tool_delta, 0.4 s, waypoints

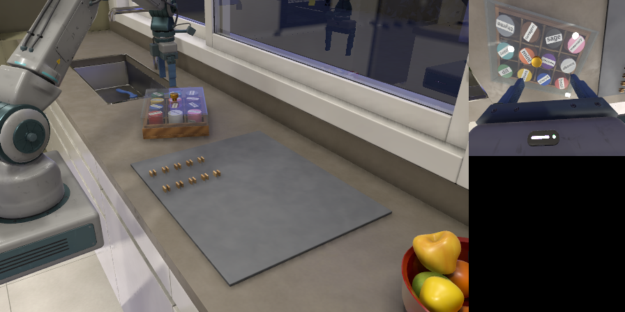R -216 396 1304, 0 100 1, 43 1 -90, 96. Base. Camera 563, 0 46 89, 100 0 0

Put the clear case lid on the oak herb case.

R455544463500500500514 B500500500
